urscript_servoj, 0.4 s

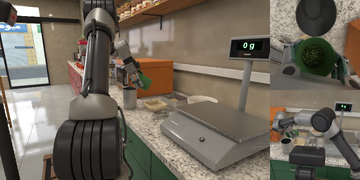R joints -69 37 80 -32 63 124, 671 488 1048, 47 -10 -88, 59 77 23, 81. Camera 215 -398 1255, 41 88 -25, 90 -43 -1
servoj([-1.1982, 0.6457, 1.3877, -0.5662, 1.0919, 2.1669])
rq_move(70)

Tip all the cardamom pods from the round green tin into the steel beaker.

servoj([-1.1983, 0.6460, 1.3928, -0.5684, 1.0885, 2.1687])
rq_move(92)
